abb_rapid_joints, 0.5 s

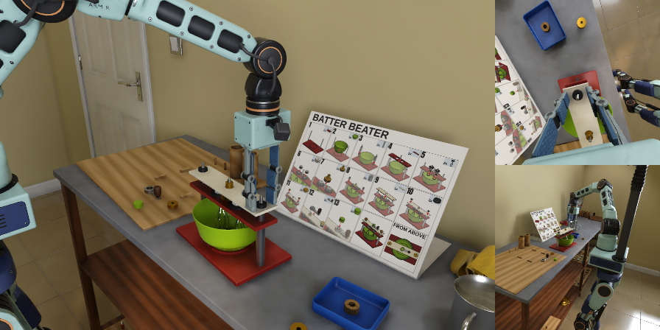R joints 66 46 37 78 -28 65 -110, 454 -400 183, 0 0 -100, -100 10 0, 42. Torso joints 436. Base. Camera -59 -905 559, 63 67 -39, 73 -68 0
MoveAbsJ [65.6,45.6,36.5,78.4,-27.8,65.0,-110.0], vmax, fine, tool0;
g_MoveTo 41.9;
Set_torso [435.6];
Set_base [0.0,0.0,0.0];

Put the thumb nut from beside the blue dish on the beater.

MoveAbsJ [68.9,46.0,37.9,70.3,-26.9,72.3,-120.8], vmax, fine, tool0;
g_MoveTo 45.9;
Set_base [-0.1,-0.2,0.0];
